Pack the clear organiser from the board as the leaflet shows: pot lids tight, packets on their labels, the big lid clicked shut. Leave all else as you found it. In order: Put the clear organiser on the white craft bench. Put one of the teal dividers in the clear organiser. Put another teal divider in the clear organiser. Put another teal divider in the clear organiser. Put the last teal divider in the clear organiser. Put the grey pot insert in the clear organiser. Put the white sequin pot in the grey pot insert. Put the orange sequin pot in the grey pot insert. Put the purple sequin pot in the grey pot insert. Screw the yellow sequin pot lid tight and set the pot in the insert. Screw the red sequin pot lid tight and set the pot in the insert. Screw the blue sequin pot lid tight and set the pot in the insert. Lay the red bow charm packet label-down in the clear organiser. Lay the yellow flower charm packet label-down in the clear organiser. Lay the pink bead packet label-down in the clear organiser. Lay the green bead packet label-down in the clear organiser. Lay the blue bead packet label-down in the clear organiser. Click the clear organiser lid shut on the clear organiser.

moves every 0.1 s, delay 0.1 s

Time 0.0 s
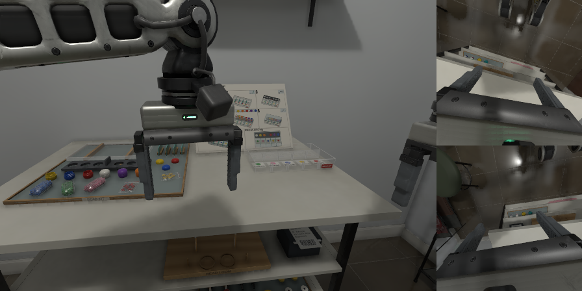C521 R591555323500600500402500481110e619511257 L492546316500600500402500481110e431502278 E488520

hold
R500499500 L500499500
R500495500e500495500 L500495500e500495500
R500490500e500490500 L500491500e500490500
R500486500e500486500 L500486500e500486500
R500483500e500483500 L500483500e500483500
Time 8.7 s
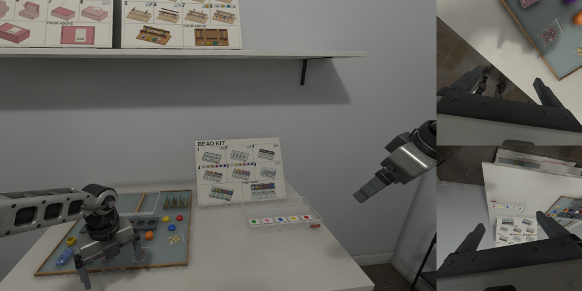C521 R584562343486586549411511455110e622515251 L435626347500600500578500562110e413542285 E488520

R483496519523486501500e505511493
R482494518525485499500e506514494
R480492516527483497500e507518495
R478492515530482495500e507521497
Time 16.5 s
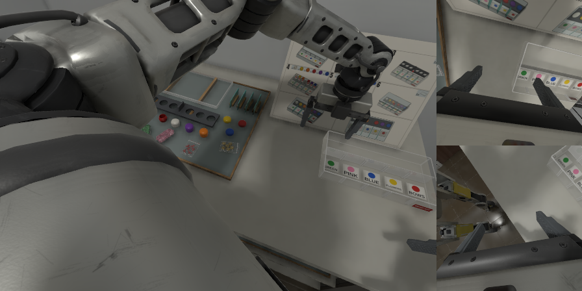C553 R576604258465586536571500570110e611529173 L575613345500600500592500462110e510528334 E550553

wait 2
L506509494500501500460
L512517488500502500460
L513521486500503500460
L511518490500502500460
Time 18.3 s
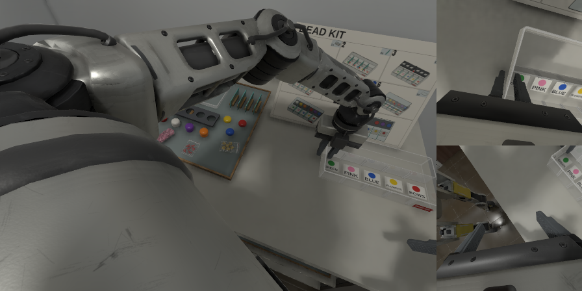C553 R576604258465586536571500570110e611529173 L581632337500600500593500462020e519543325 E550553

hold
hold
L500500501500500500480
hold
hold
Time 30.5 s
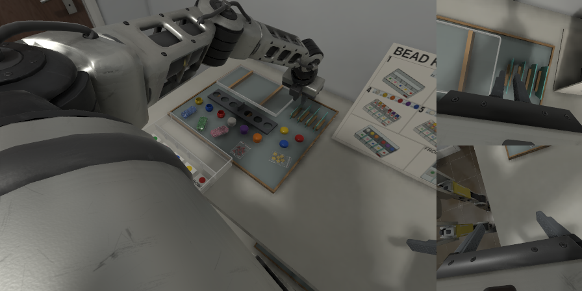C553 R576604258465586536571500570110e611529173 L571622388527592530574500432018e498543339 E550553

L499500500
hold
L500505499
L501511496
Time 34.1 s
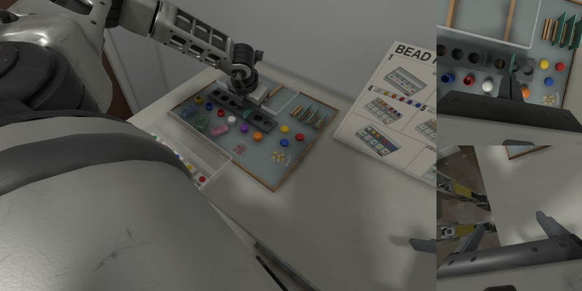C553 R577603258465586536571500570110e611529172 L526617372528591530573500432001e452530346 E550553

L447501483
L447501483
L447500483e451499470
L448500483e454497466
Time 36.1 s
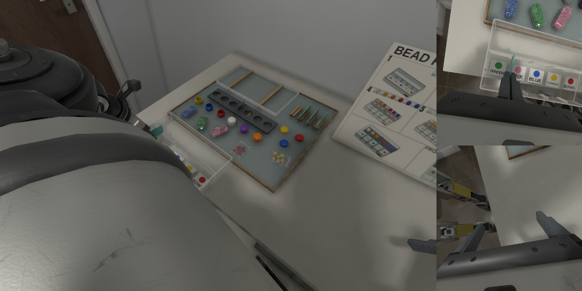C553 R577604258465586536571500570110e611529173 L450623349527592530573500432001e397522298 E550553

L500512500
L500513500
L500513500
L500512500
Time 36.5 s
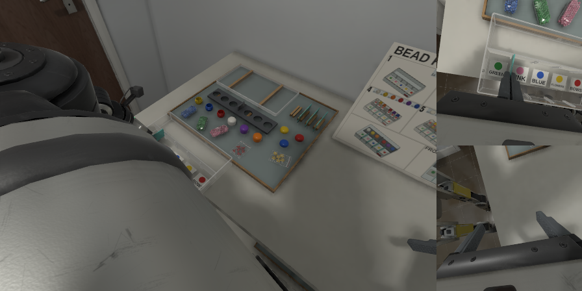C553 R577604258465586536571500570110e611529173 L450628349527592530573500432001e397525300 E550553

L500509500
L500506500
L500503500
hold
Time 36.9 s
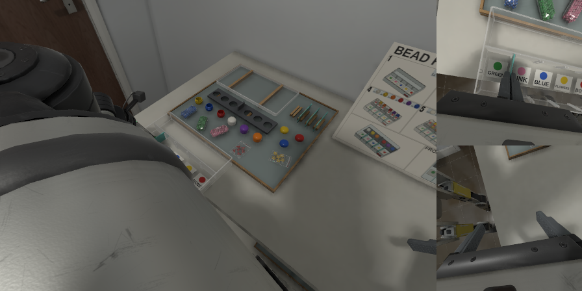C553 R577604258465586536571500570110e611529173 L450632350527591530573500432001e398528301 E550553

hold
L500502500500500500517
hold
hold
L500500500
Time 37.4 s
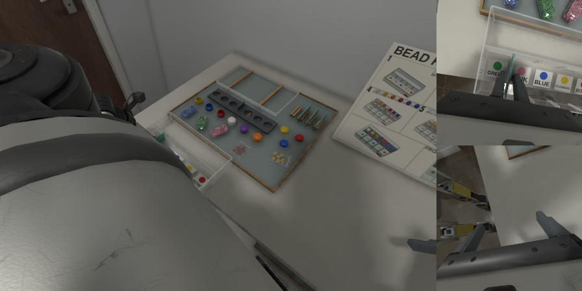C553 R577604258465586536571500570110e611529173 L450632350527591530573500432018e398529301 E550553

L500494500
L500484500
L503478500
L509477502
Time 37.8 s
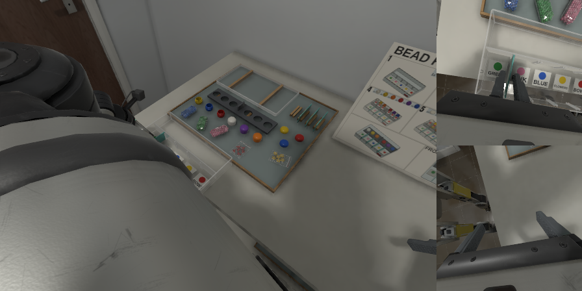C553 R577604258465586536571500570110e611529173 L450629350528591530573500432018e397527300 E550553

L521481506
L535489510
L545494512
L549496513
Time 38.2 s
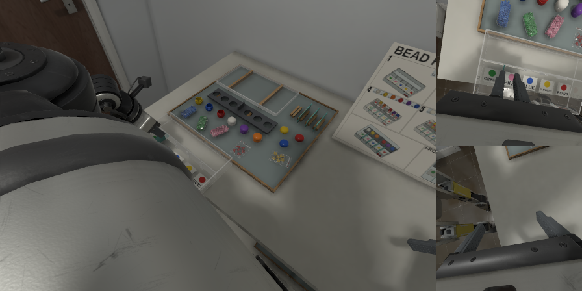C553 R577604258465586536571500570110e611529173 L456621351527591530573500432018e398526302 E550553

L550498513
L550499514
L551499514
L551499513
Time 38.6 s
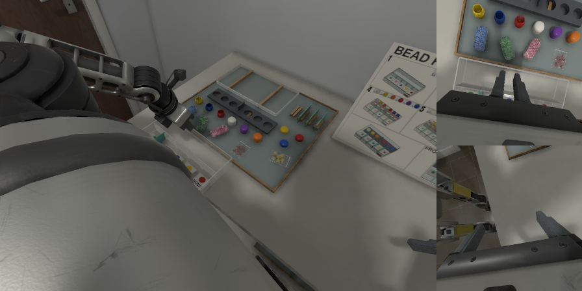C553 R577604258465586536571500570110e611529173 L480620358527591530573500432018e408532319 E550553

L551499513
L551499514
L551499514
L551499513
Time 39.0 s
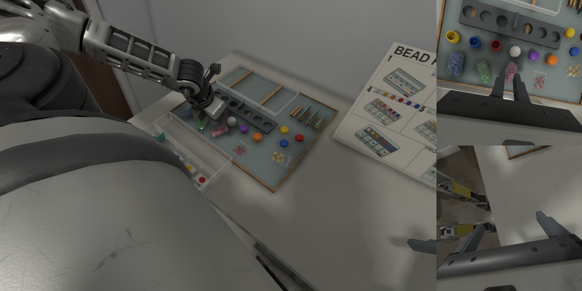C553 R577604258465587536571500570110e611529173 L503620363527591530574500432018e427532336 E550553

L551498513
L550498514
L550499514500500500500
L551499514
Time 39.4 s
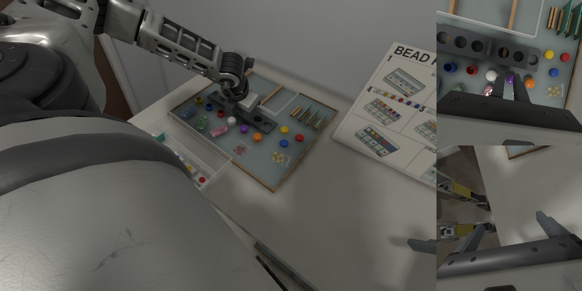C553 R577604258465587536571500570110e611529173 L525619369527591530574500432018e448532345 E550553

L551499513e550501505
L551498513
L551498514
L549500514
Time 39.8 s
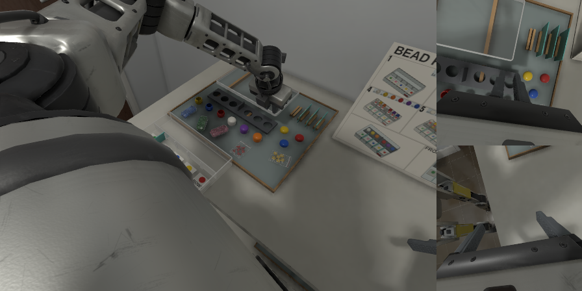C553 R577604258465587536571500570110e611529173 L547619375527591530574500432018e470534348 E550553

L547501513
L546501513
L539503511
L529507509
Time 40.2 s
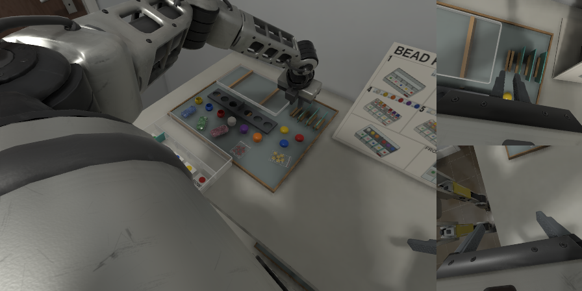C553 R577604258465587536571500570110e611529173 L568619380527592529574500432018e491539343 E550553

L516506506
L506503503
hold
hold
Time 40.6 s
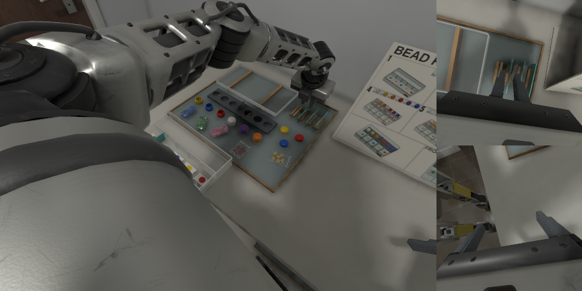C553 R576604258465586536571500570110e611529173 L577621382527592529574500432018e501544338 E550553

L501507499
L501514498500499500500
L501518498
L500517500
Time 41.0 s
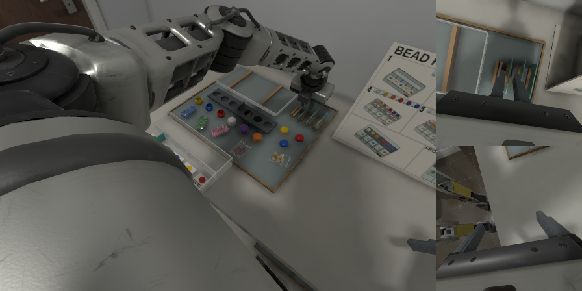C553 R577604258465586536571500570110e611529173 L577624382527592530574500432018e503546337 E550553

L500514499
L500511500
hold
L500502500
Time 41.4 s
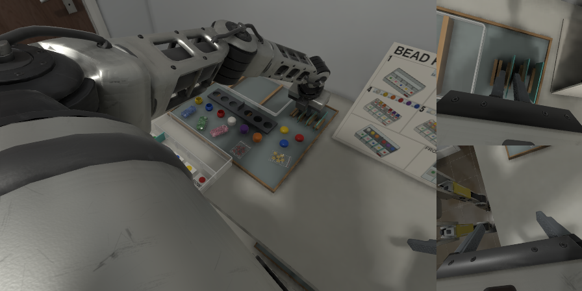C553 R577604258465586536571500570110e611529173 L577631382527592530574500433018e505550334 E550553

hold
hold
L500500500501500500482
hold
hold
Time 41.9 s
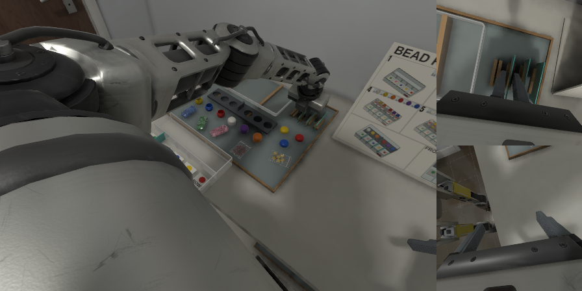C553 R577604258465586536571500570110e611529173 L577631382527591530574500433016e505550334 E550553

hold
L500495500
L499486500
L495478499
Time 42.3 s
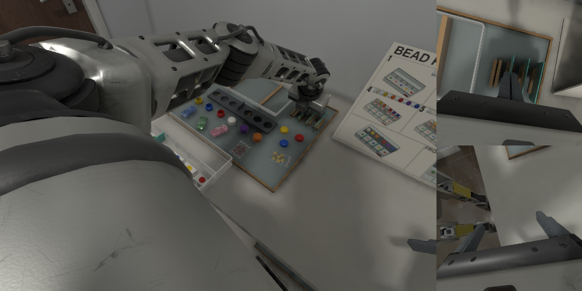C553 R577604258465586536571500570110e611529173 L577630382527591531574500433001e505550334 E550553

L486475496
L475479490
L462485486499500500500e457475521
L454491483e451477517
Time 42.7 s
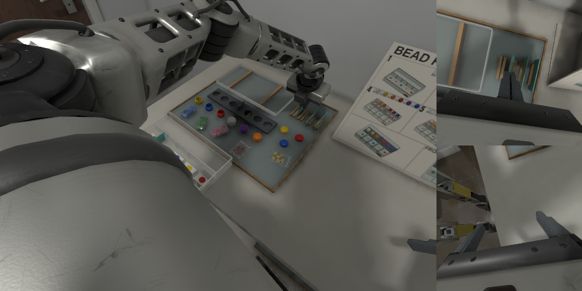C553 R576604258465586536571500570110e611529173 L571621380527591531574501433001e494540342 E550553

L451496481
L450499481
L449501481
L449501481
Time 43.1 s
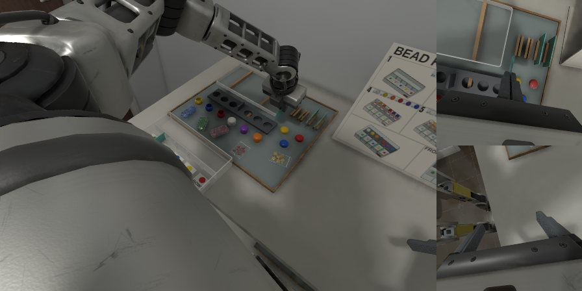C553 R577604258465586536571500570110e611529173 L551618373528591531574500433001e473533347 E550553

L448501481
L448501481
L449501481e451497489
L449501481e450498484
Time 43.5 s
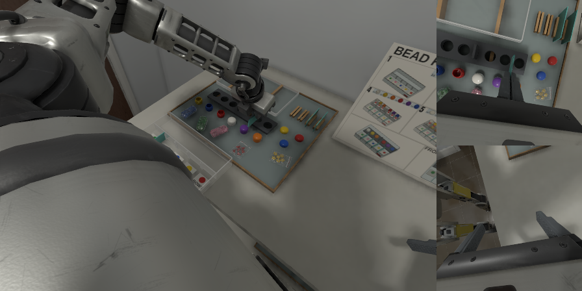C553 R577604258465586536571500570110e611529173 L531618366528591531574500433001e451532346 E550553

L450500481e449501479
L449501481
L449501482499501500500
L449501482
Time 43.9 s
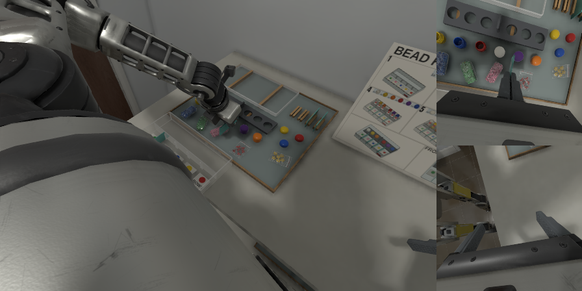C553 R577604258465586536571500570110e611529173 L506618356528591531574500433001e429532337 E550553

L449500482
L450500482
L451501482
L453502482
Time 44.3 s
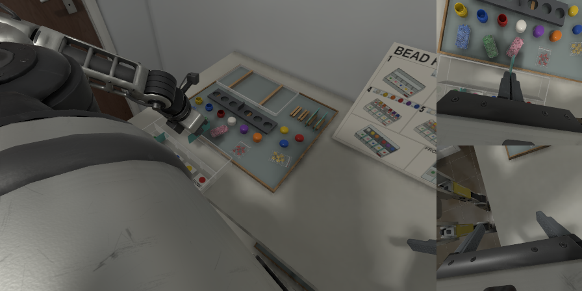C553 R577604258465586536571500570110e611529173 L484618349528591530573499432001e409530320 E550553

L454503483
L461505486
L471508490
L482507494
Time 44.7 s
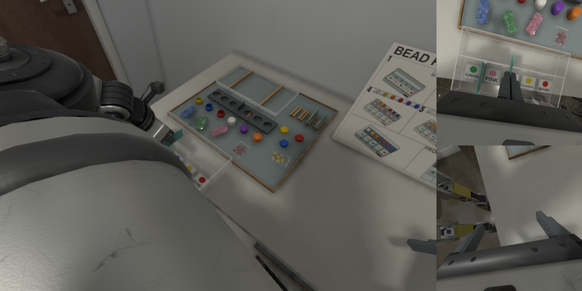C553 R577604258465586536571500570110e611529173 L465619342528591530573500432001e399523303 E550553

L492504497
L498501499
hold
hold
L501505501
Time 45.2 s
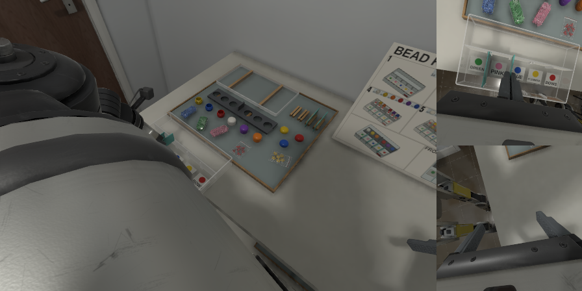C553 R577604258465586536571500570110e611529173 L460621340528591529573500432001e398521300 E550553

L502510502
L502513502
L501514501501500501500
L500515500
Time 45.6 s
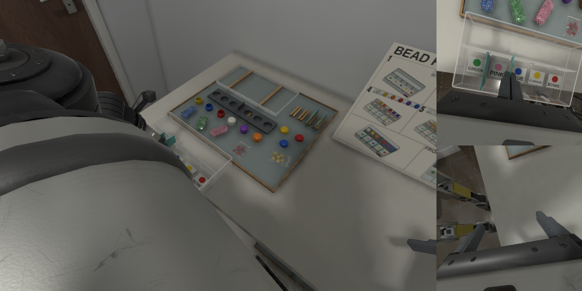C553 R577604258465586536571500570110e611529173 L461625340528591529573500432001e398524302 E550553

L500515500500500500500
L500513500
L500509500
hold
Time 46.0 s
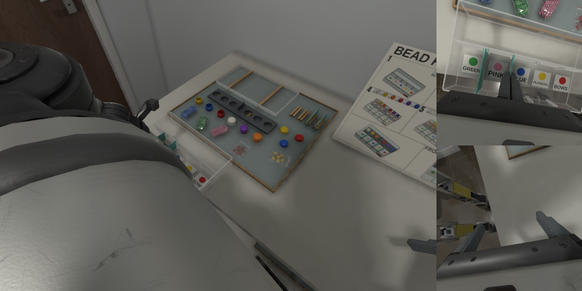C553 R577604258465586536571500570110e611529173 L461631340527591530573500432001e399529304 E550553

hold
hold
L500500500500500500500
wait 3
L500500500500500500517
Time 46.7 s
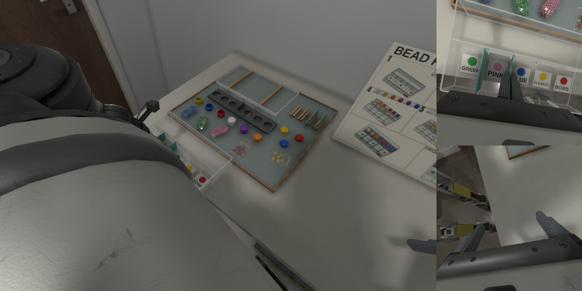C553 R577604258465586536571500570110e611529173 L461631341528591530573500432001e399530304 E550553

hold
hold
hold
L500497500
L499488500
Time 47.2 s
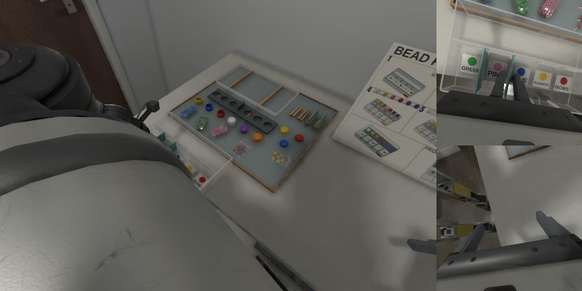C553 R577604258465586536571500570110e611529173 L461631340528591530573500432018e399530304 E550553

L502480500
L510477502
L522480507
L536487512
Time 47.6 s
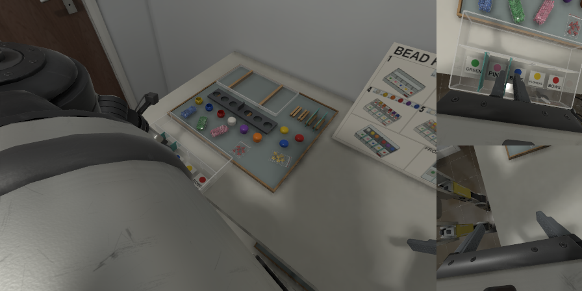C553 R577604258465586536571500570110e611529173 L462624341527591530573500432018e398526303 E550553

L546494515
L551497516
L551498516
L552498516
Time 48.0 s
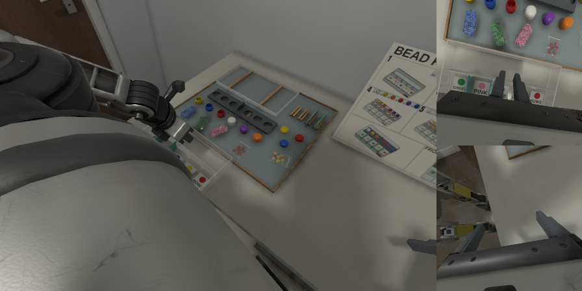C553 R577604258465586536571500570110e611529173 L481620347528591530573500432018e407530318 E550553

L553498516501500499500
L554499517
L553499517
L553499516
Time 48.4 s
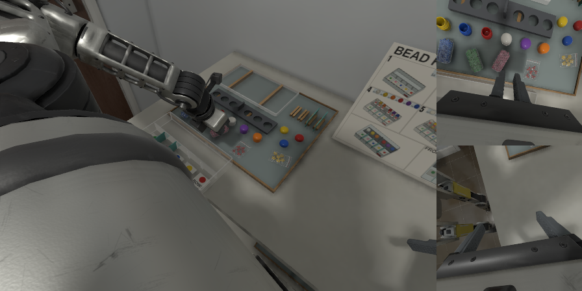C553 R577604258465587536571500570110e611529173 L504620354528591531573500432018e427532336 E550553

L553498516
L553498516
L552499517501500499500
L552499517
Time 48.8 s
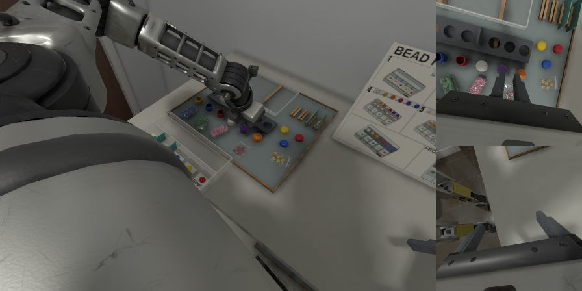C553 R577604258465587536571500570110e611529173 L527619361528591531574500432018e449533346 E550553

L553498516e550503504
L553498516e552502501
L553499517e552504497
L552499517501500499500e549507493
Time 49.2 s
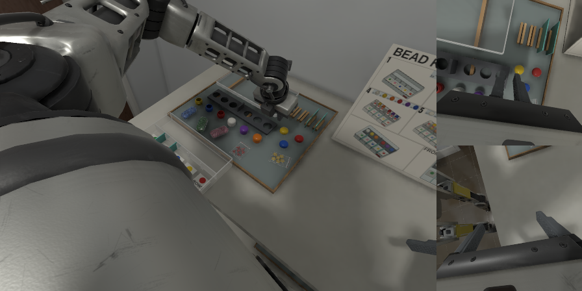C553 R577604258465586536571500570110e611529173 L550620368529591531574500432018e471535347 E550553

L550499516
L548501515
L543503514
L533506511
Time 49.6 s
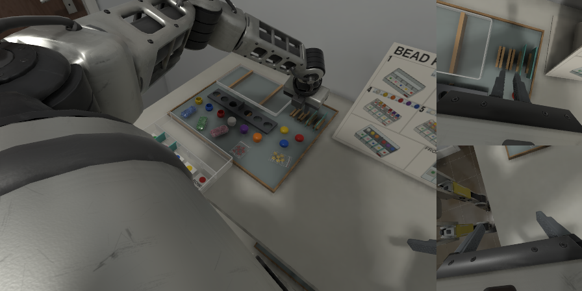C553 R577604258465586536571500570110e611529173 L572619374529590532574500432018e492539343 E550553

L521507508502500499500
L509504504
L501501502501500500500
L499500501
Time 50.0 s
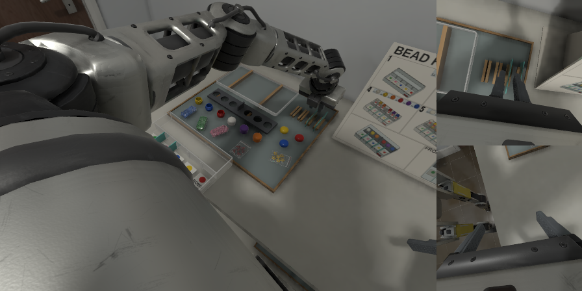C553 R576604258465586536571500570110e611529173 L582621377530590532574500432018e504544336 E550553

hold
L500503500499500500500
L500510499498500501500
L501516498498499502500
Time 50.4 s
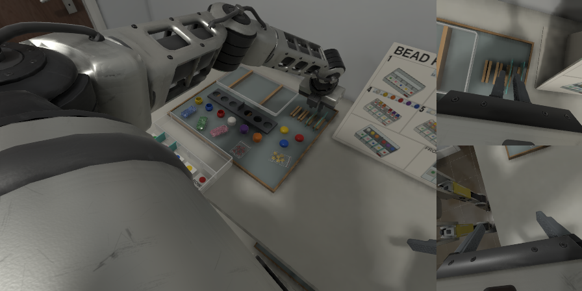C553 R577604258465586536571500570110e611529173 L582622378530590532574500432018e504544336 E550553

L501518498
L500516499499500501500
L499513500
L500509501
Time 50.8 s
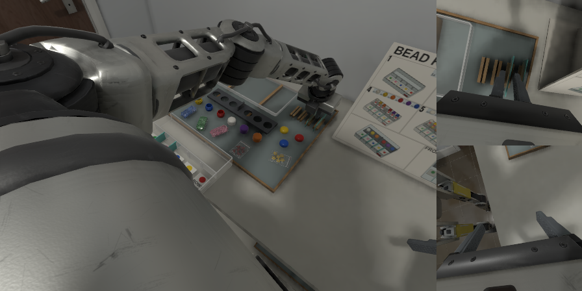C553 R576604258465586536571500570110e611529173 L582629377527591530574500433018e508549332 E550553

hold
hold
hold
hold
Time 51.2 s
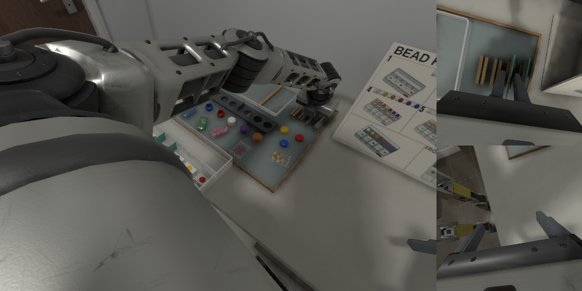C553 R577604258465586536571500570110e611529173 L582631377527591530574500433018e509551331 E550553

L500500500501500500482
hold
hold
hold
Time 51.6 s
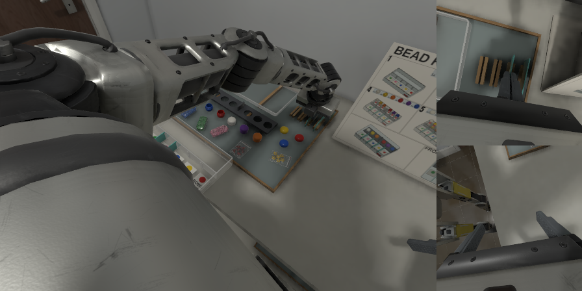C553 R577604258465586536571500570110e611529173 L583631377527591531574500433001e509551331 E550553

hold
L499493500
L499483500
L493476498500506503500
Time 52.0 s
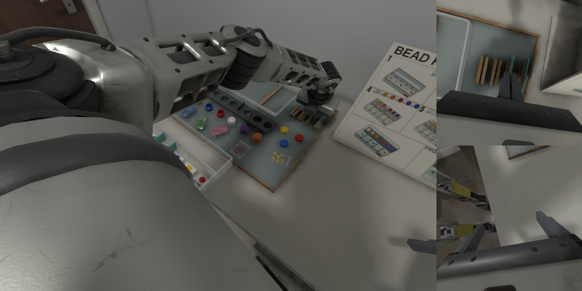C553 R576604258465586536571500570110e611529173 L582629377527591531574500433001e508550332 E550553

L483475493500513507500
L471480487501522511500
L460488483501530514500
L454495480500535515500
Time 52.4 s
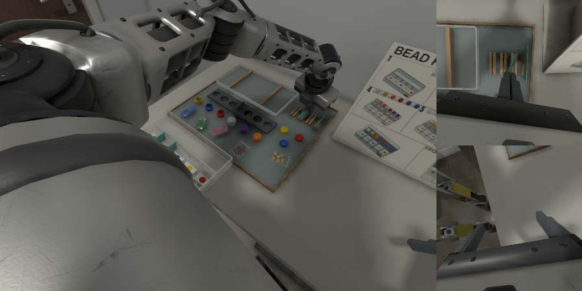C553 R577604258465586536571500570110e611529173 L573620373523594526555509417001e499541340 E550553

L453498479499537515500e463483513
L452500479499538515500
L451501479498539514500
L451501479496539513500
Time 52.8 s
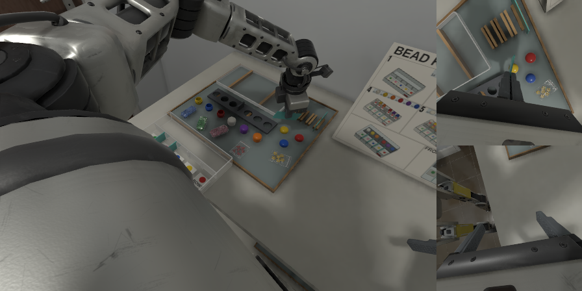C553 R577604258465586536571500570110e611529173 L553618365514598516501516401001e483534346 E550553

L451501479495539512500
L451501479494540510500
L450501478493540509500
L451501479493540508500
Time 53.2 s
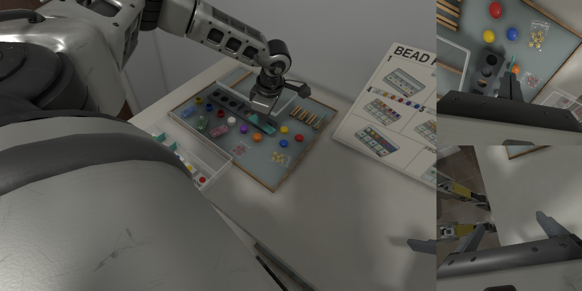C553 R576604258465586536571500570110e611529173 L532619356503600503444505417001e467532348 E550553

L451500479492540507500
L451500479490540506500e469496496
L451500479489540505500
L451500479488539503500
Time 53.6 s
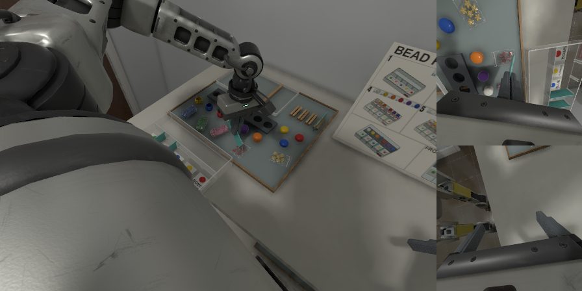C553 R577603258465586536571500570110e611529173 L511618347493599492408490463001e453530346 E550553

L451500479487539502500
L452501480487538501500
L454501480486537500500
L455501481486536500500
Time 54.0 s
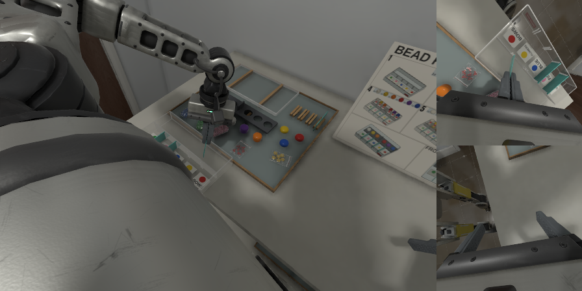C553 R577603258465586536571500570110e611529173 L490618338483597481403487521001e438531342 E550553

L457502482486534499500
L465505485488527498500
L474507489490519498500
L486505494494511499500
